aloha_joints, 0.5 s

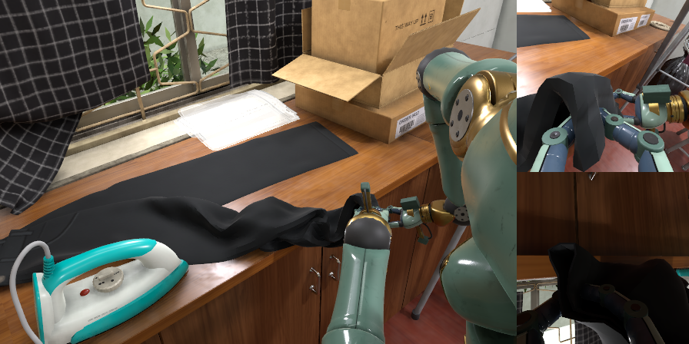R joints 12 86 -113 104 107 83 -104, 120 -424 788, 87 -22 -44, 25 97 0, 0, tips 0 -19 95, 0 -11 90. L joints 41 -19 -95 79 -140 25 -82, 139 -357 876, -15 -91 -38, -98 10 16, 0, tips 0 -2 94, 0 -6 99. Torso joints 384. Camera 233 253 1357, 15 -82 -55, -99 -14 -6
[0.722, -0.336, -1.663, 1.371, -2.444, 0.440, -1.423, 0.00, 0.000, -0.002, 0.094, 0.000, -0.006, 0.099, 0.211, 1.498, -1.970, 1.819, 1.875, 1.454, -1.812, 0.00, 0.000, -0.019, 0.095, 0.000, -0.011, 0.090, 0.384]

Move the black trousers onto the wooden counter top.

[0.723, -0.336, -1.664, 1.370, -2.443, 0.439, -1.424, 0.00, 0.000, -0.027, 0.068, 0.000, 0.036, 0.042, 0.244, 1.819, -1.889, 2.043, 1.962, 1.228, -1.743, 0.00, 0.000, 0.012, 0.076, 0.000, -0.037, 0.054, 0.384]
